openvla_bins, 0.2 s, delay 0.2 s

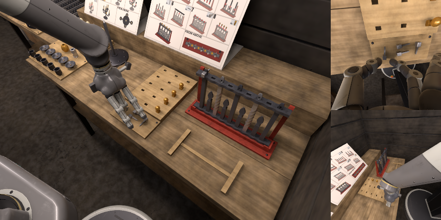R -182 -17 802, 12 66 74, 67 50 -55, 19, tips 0 -22 176, 30 123 159, 0 20 178, -30 125 157. Base. Camera 668, -6 -61 -79

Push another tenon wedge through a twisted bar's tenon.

128 130 132 128 128 128 16 128 132 128 128 128 128 128 124 128 128 128 128 128 128 128
